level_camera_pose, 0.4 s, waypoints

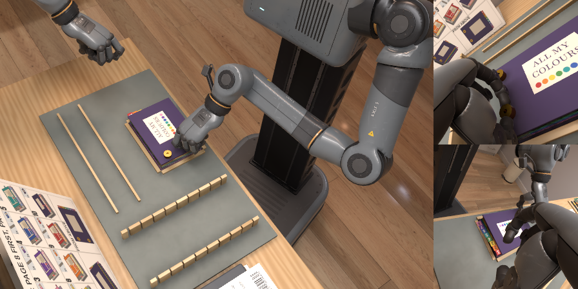R -231 916 862, 0 100 0, 93 0 -36, 18, tips 17 22 108, 26 70 109, 6 44 75, -13 40 66. L 2 1046 697, -2 100 -2, 75 2 66, 6, tips 17 -28 108, 25 -57 109, 6 -45 63, -13 -42 57. Camera 1091, 5 83 56, 100 -6 0
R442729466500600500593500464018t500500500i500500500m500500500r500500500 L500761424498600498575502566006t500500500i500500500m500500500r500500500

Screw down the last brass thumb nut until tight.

L500761424498600499591502542000t501495497i499507496r500501501
